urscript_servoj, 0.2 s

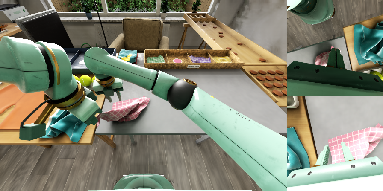R joints 89 -18 -71 62 110 -131 -69, 500 142 821, 0 -3 -100, 20 -98 3, 37. L joints 127 49 -98 143 136 -101 93, 350 170 903, 0 0 -100, 50 87 0, 2. Torso joints 181. Base. Head 0 52. Camera 216 0 1206, 62 0 -78, 0 -100 0
servoj([1.5480, -0.3147, -1.2422, 1.0879, 1.9262, -2.2876, -1.2080]) # right
rq_move(169) # right
servoj([2.2246, 0.8505, -1.7171, 2.4931, 2.3736, -1.7605, 1.6297]) # left
rq_move(251) # left
set_torso([0.181])
set_base([0.000, 0.000, 0.0000])
set_head([-0.0017, 0.9007])

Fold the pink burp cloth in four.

servoj([1.5385, -0.3511, -1.2530, 1.0426, 1.8973, -2.2675, -1.1998]) # right
servoj([2.2363, 0.8459, -1.7295, 2.4994, 2.3605, -1.7459, 1.6923]) # left
rq_move(249) # left
set_base([0.000, 0.000, -0.0001])
set_head([-0.0034, 0.9005])
